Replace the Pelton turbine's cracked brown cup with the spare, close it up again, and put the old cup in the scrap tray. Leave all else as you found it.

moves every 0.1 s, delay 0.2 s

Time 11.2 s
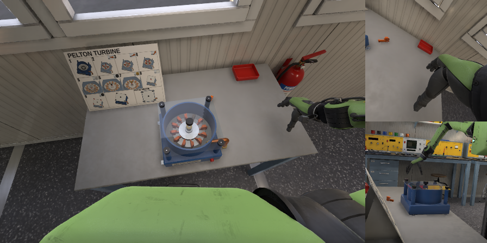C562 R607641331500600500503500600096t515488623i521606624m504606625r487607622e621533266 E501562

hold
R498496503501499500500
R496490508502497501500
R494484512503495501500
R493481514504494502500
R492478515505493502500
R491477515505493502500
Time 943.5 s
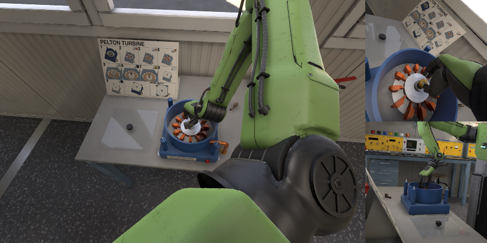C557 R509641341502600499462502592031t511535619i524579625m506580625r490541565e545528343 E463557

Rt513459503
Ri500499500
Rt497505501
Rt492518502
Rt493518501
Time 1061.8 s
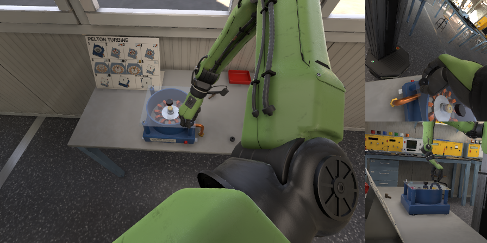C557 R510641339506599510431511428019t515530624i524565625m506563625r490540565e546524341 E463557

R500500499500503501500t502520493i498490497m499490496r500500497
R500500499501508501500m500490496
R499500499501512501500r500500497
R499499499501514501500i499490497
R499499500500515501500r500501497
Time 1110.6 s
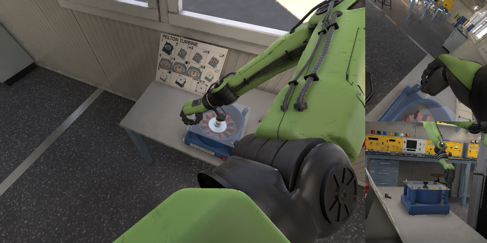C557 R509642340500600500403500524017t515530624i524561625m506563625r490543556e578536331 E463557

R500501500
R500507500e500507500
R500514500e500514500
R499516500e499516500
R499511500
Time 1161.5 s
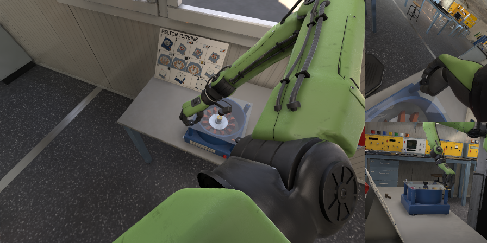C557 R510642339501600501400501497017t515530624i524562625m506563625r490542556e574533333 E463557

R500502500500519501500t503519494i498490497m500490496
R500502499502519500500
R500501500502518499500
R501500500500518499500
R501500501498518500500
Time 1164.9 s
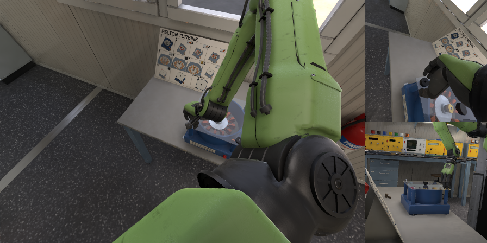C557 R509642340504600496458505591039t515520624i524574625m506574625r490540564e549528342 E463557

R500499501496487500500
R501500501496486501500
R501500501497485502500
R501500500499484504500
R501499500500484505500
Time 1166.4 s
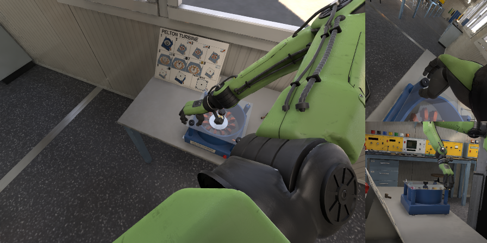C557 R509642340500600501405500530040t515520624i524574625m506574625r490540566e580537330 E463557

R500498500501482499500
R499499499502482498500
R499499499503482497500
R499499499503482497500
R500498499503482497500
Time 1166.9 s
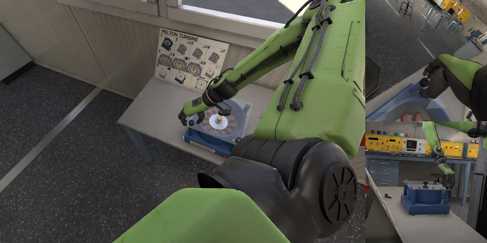C557 R510642339501600502400502493040t515520624i524574625m506574625r490540566e572532334 E463557

R500499499502482497500
R500500499502483498500
R499500500501484498500
R500500499501484498500
R500500500501484498500
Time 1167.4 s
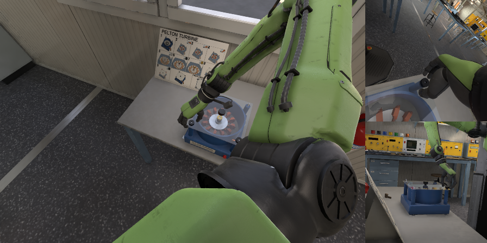C557 R510641339505600507408507461040t515520624i524574625m506574625r490540566e561527338 E463557

R499500500500484498500
R499499500500485498500
R499500500500486499500
R500500500499487499500
R500500500499490499500
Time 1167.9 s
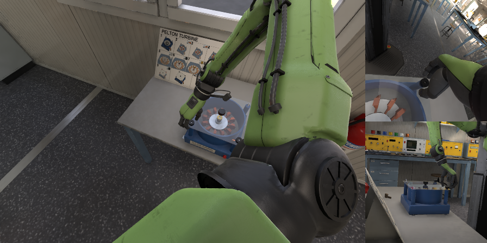C557 R510641339506599510423510437040t515520624i524574625m506574625r490540566e551525341 E463557

hold
R500500500500499500500
hold
Rt500504500i500495500m500495500
hold
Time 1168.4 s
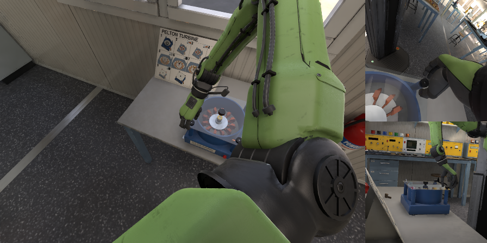C557 R511641339505599509431510428040t515520624i524574625m506574625r490540566e547524341 E463557

Rt500504500i500495500m500495500
Rt500503500i500495500m500495500
Rt500503500i500495500m500495500
Rt500503500i500495500m500495500
Rt500503500i500495500m500495500
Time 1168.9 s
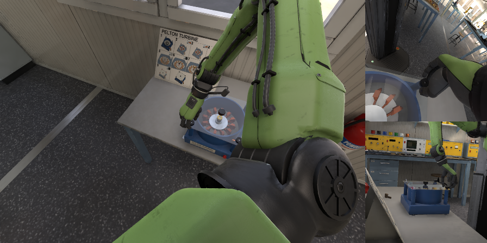C557 R511641339505599509431510428028t515525624i524567626m506567625r490540566e547524341 E463557

Rt500503500i500495500m500500499
Rt500504501i500494500
Rt500502500i499498499m500497499
Rt500509498i499495498m500493499r500500498
Rr500500497
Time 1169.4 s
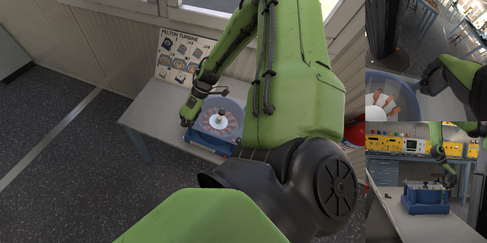C557 R511641339505599509431510428021t515528625i524562626m506565625r490540566e547524342 E463557

R500500500500503500500t501511497i499494498m500494498
R500500500501508500500t501512496i499493498m500493497r500500497
R500500500501512501500t501513496i498492498m500492497r500500497
R501500500501514501500
R501500500500515501500r500500497
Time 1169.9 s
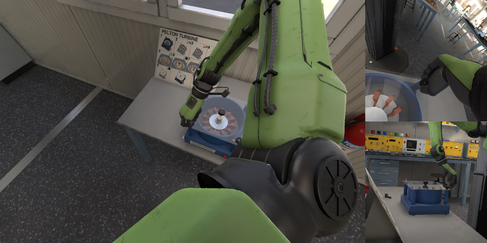C557 R511641339506599510426511434018t515529624i524561625m506563625r490540562e551525341 E463557

R500500501500515502500t503515495i499492497m499491496
R501500501500515502500t503517495i499491497m499490496r500501497
R501500501499516502500t503519494i498490496m499489495
R500500501499517502500r500501498
R500500501498518502500r500501498
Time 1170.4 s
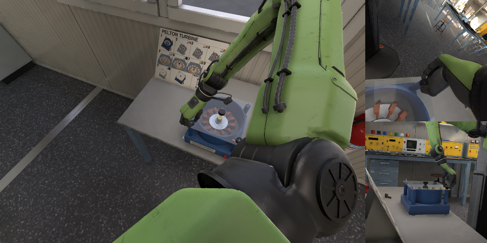C557 R510641339505600508410508456017t515530624i524561626m506563625r490541558e561527338 E463557

R500500501498518503500r500501499
R500500501498518503500
R501501501497518503500
R501501501497518502500
R500502501497519502500
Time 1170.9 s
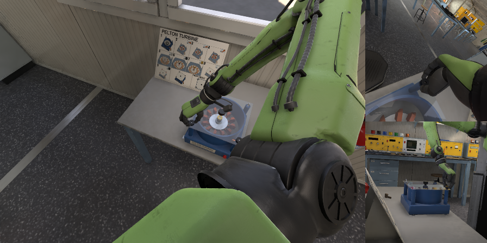C557 R510641339502600503401503487017t515530624i524561625m505563625r490542556e572532334 E463557

R500502501498519502500
R500502501500519501500
R500502501502518499500
R501501500501518499500
R501500500500519500500
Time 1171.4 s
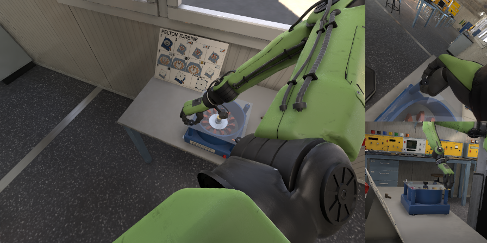C557 R509642340500600500402500521017t515530624i524561625m505562625r490542556e579536331 E463557

R501500501498519500500
R501499501497518501500
R501499501496517500500
R500499501496518499500
R500499501496517497500t501515495m500490496r500501499
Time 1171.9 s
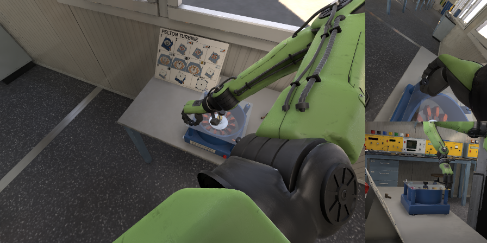C557 R509641340500600497415501552017t516530624i524561625m505563625r490542556e580537330 E463557

R499499500497517495500t501517494i498489496
R499499500499516495500t500515495
R499500500501516495500t500517494i498488496m500489495
R499500499502515497500
R499500498503515498500
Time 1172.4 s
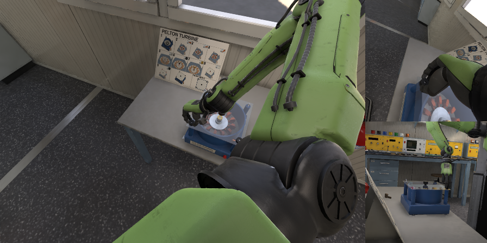C557 R510641340504600492435509575017t516530624i524562625m506562625r490543555e565530337 E463557

R500500498504514499500
R500500498504513500500
R500501499503510501500
hold
Rt501512497i499493498m500493497
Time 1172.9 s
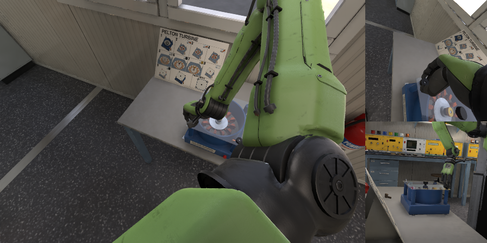C557 R509641340504600496457505590017t515530624i524561625m506562625r490543555e548528342 E463557

R501500499500500500500
Rt502513497m500492497
hold
Rt501507499i499496499m500496499
Rt499500500i499500500m500499500
Rt500498500i500501500m500501500
Rt500497500i500503500m500502500
Rt500496499i500504499m500503499
Rt500493500i500510500m500508500r500499503
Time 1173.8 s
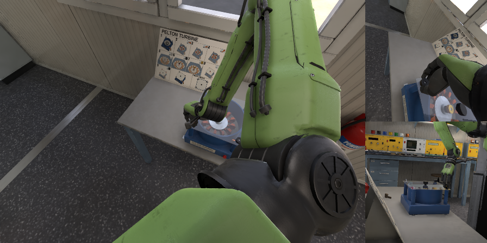C557 R509641340504600497459504591021t515528624i524563626m506564626r490543555e547528342 E463557

Rt500493500i500510500m500510500r500499505
Rm500507500r500499505
Ri499503500r500499505
Rr500499505
R500500500499497499500r500499504
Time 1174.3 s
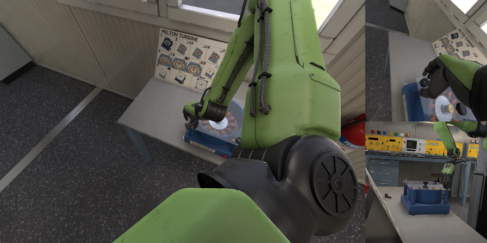C557 R509642340504600497459505591040t514520624i524574625m506574625r490542560e547528342 E463557

R499499500498492499500r500499503
R500499500497489499500
R501500501496487500500
R501500501496485501500
R501500501497485503500
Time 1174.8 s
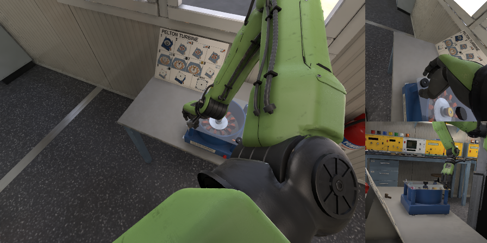C557 R509641340506600494448508585040t514519624i524574625m506575625r490540566e556528340 E463557

R501500500498484504500
R501499500500484505500
R501499500503483505500
R501500499504483504500
R500501498504483502500
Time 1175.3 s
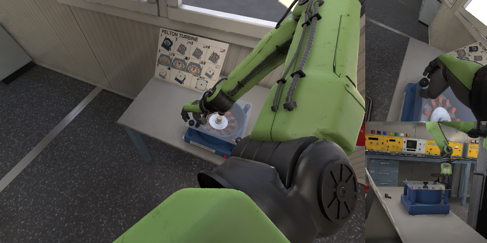C557 R509641340502600492426506567041t515519624i524574625m506575625r490540566e576535332 E463557

R499501499504482501500
R499501499504482500500
R500502500503482499500
R500501500501482500500
R500500501499482501500
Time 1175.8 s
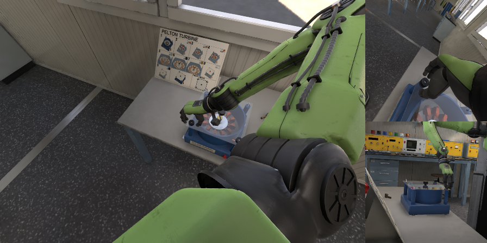C557 R509642340500600500408500539041t515519624i524574625m506575625r490540566e581537329 E463557

R500499501498482501500
R500499500499481500500
R499499499501481499500
R499498499502482498500
R500498500503482497500
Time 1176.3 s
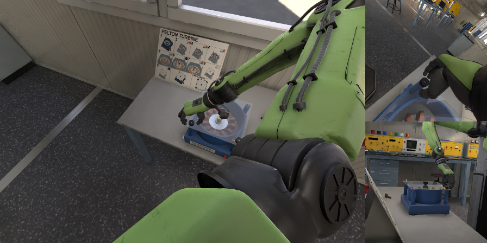C557 R510642340500600500400500506041t515519624i524574625m506575625r490540566e575534332 E463557

R500499499503482497500
R500499499503482497500
R499500499502483497500
R499500499502483498500
R499500499501483498500
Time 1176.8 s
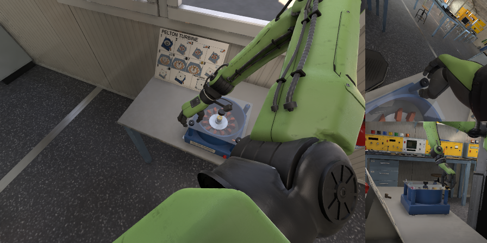C557 R510641339504600505404505473041t515519624i524574625m506575625r490540566e565529337 E463557

R500500499501484498500
R500500500501484498500
R500500500500484498500
R500500500500485498500
R500500500500486498500
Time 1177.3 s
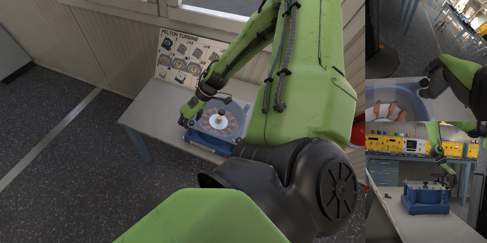C557 R510641339505599509417509446041t515519624i524574625m506575625r490540566e555525340 E463557

R500500500499487499500
R500500500499490499500
hold
R500499500500499500500
hold
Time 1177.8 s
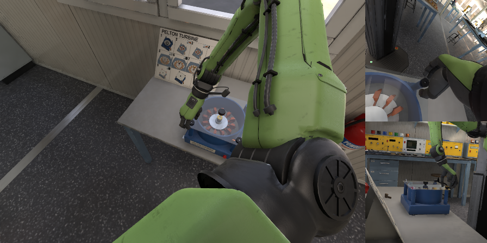C557 R511641339506599509431510428041t515519624i524574625m506575625r490540566e547524341 E463557

Rt500505500i500495500m500495500
hold
Ri500495500
Rt500503500i500495500m500495500
Rt500503500i500495500
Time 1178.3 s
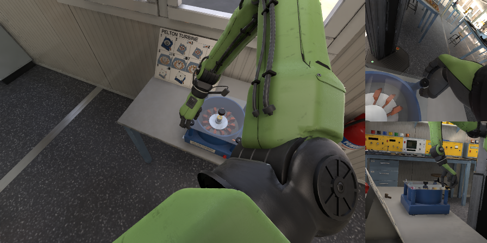C557 R511641339505599509431510428032t515523624i524570625m506570625r490540566e547524341 E463557

Rt500503500i500495500m500495500
Rt500503500i500495500m500495500
Rt500504500i500495500m500495500
R500500500t500504500i500499500m501500500
Rt501500500i500498499m500499499
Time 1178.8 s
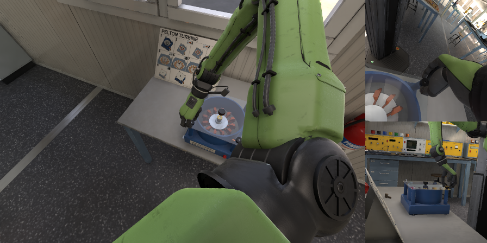C557 R511641339505599509431510428023t515527624i524564626m506565625r490540566e547524341 E463557

Rt501507498i499495498m500495498r500500499
Rt501515495i499490497m500491496r500500497
Rt502520493i498488496m500489495
Rr500500497
R500500500501503500500m499489496r500500497
R500500500501508500500
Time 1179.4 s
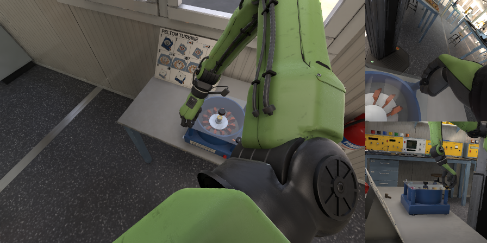C557 R511641339505599509431510428018t515530624i524562625m506563625r490540563e547524341 E463557

R500499500501512501500t501519494r500500497
R500499500501514501500
R500500500500514501500t502519494m500490496r500501497
R500500500500515502500
R500500500500516502500
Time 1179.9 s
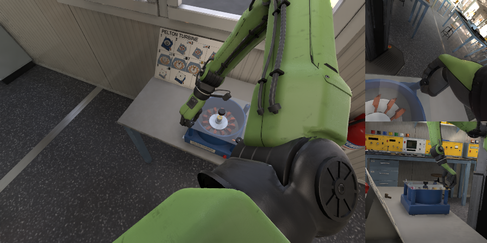C557 R511641339506599509418510444017t514530624i524561625m506563625r490541558e555525340 E463557

R501499500499517502500r500501499
R500499500499517502500
R500500501498517502500
R500500501498517503500
R500500501498518503500
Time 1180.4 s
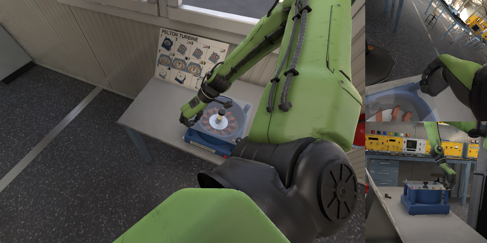C557 R510642339504600505404506471017t514530624i524561625m506563625r490542556e566529336 E463557

R500500501497518503500
R500501501497518502500t504515496i498490497m500490496r500501499
R500501501498518502500t504512497i499492498m500492497
R500501501498519501500t503513497m500491497
R500502501499519501500t503516495i498491497m499491496
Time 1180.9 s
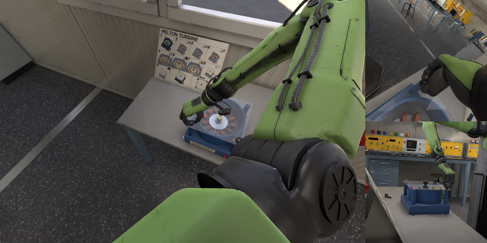C557 R510642340501600500400501504018t515530624i524561625m506563625r490543556e575534332 E463557

R500502500501518500500t503518494i498490496m499490496
R500501500502518499500t503520494i498489496
R501500500501519500500
R501500500499519500500t502519494
R501500500497518501500
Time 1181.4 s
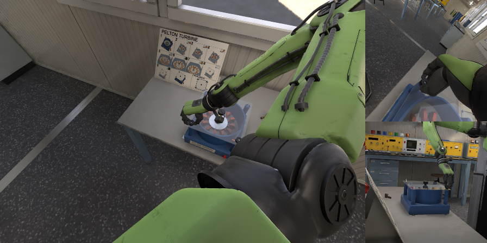C557 R509642340500600500407500537017t515530624i525561625m506562625r490543556e581537330 E463557

R501499501496517500500t502515495i497490497m500491496
R500499501495518499500t502513496i497491497m500492496
R500500501495517497500t502514496
R499500500497517495500t501516495i498488496m500490496
R500500500499516495500t502518494
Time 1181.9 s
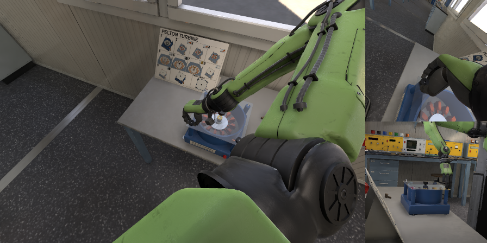C557 R509641340501600493424505565017t516530624i524562626m506563625r490543556e576535332 E463557

R499500500501516495500i498488496
R499500499502516496500t501516496i497490497m500492497
R499500499503515498500t501513496i497491497m500493497
R500500498503514499500t501512496i498491497
R501501498504513500500t501513496
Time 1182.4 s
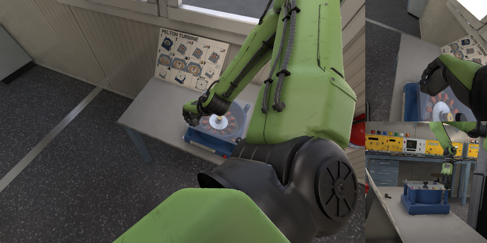C557 R509641340505600493447508584018t515529624i524561626m506562625r490543556e557528340 E463557

R501501499503510501500t501514496
Rt501516495i498490496m500492496
Rt502513496i498492497m500493497
hold
Rt502515496i498491497m500492497
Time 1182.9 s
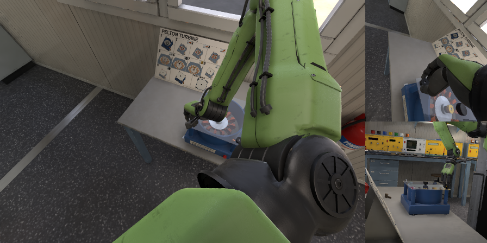C557 R509641340503600497459504591017t515530624i524561625m506563625r490543556e548528342 E463557

Rt501508499i499495499m500496499
Rt499500500i501500500m500499500
Rt500498500i500501500m500501500
Rt500497500i500503500m500503500
R500500499t500496500i499504500m500504500
Rt500493500i500510500m500509500r500499502
Ri499510500m500508500r500498506
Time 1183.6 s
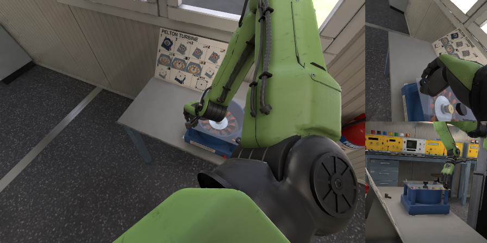C557 R509642340504600497459505591023t515527624i525564626m506565625r490543556e548528342 E463557

Rt500495500r500497507
Ri499502500r500498506
Rr500499505
R500500500499498499500r500500503
R500499500498492499500
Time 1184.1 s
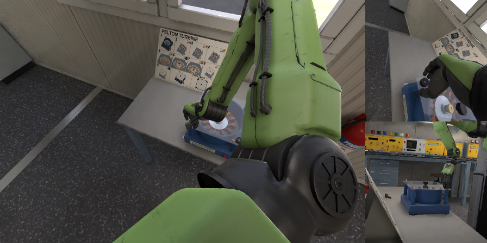C557 R509641340504600497459505591039t515520624i524574626m506574625r490540563e548528342 E463557

R500499500497488499500
R500499500496486500500
R500500501496486501500
R501500501497485502500
R501500500498484504500
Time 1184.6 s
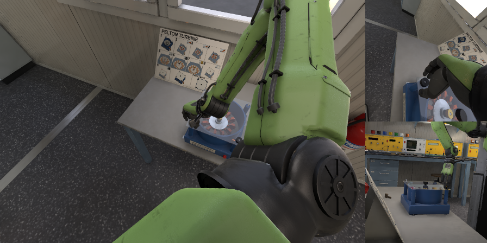C557 R509641340505600493443509582040t515519624i523574626m506574625r490540566e560529339 E463557

R501499500500484505500
R501499500502484505500
R501500499504483504500
R500501499505482502500
R500501499505482501500
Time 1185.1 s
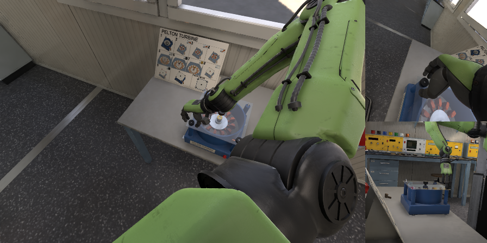C557 R509641340501600494422504562040t515519624i523574626m506574625r490540566e578536331 E463557

R499501499503482500500
R500502500502482499500
R500502500501482500500
R500501501499482501500
R500499500498482501500
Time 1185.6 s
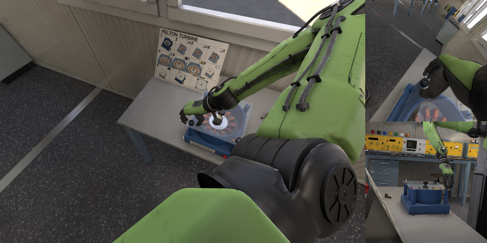C557 R510642340501600501406501533040t515519624i523574626m506574625r490540566e580537330 E463557

R500499500499481500500
R500498499501481499500
R500498499502482498500
R500498499503482497500
R499499499503482497500
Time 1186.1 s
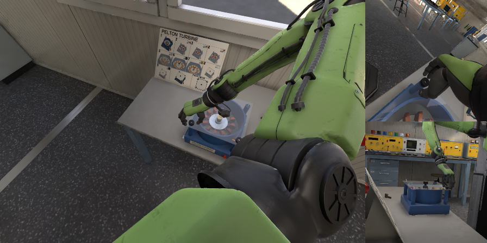C557 R510642339500600500400500499040t515519624i523574626m506574625r490540566e574533333 E463557

R499499500503482497500
R499500499502482497500
R499500499502483498500
R500500500502484498500
R500500500501484498500
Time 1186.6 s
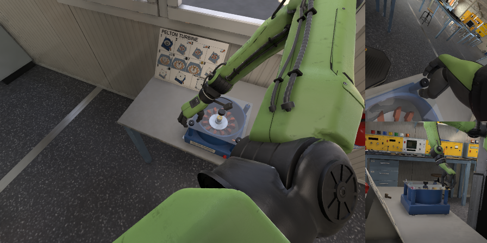C557 R510641339505600506406506467040t515519624i523574626m506574625r490540566e563528337 E463557

R500500500500484498500
R499500500500484498500
R499500500500485498500
R500500499500486499500
R500500500499487499500
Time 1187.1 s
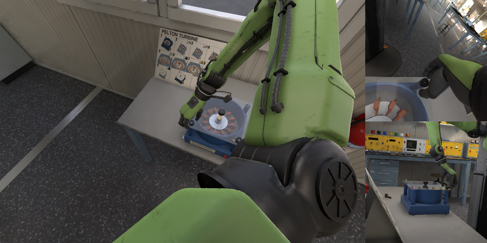C557 R511641339506599509420510441040t515519624i523574626m506574625r490540566e552525340 E463557

R500500500499490499500
hold
R500500500500499500500
hold
Rt500505500i500494500m500495500
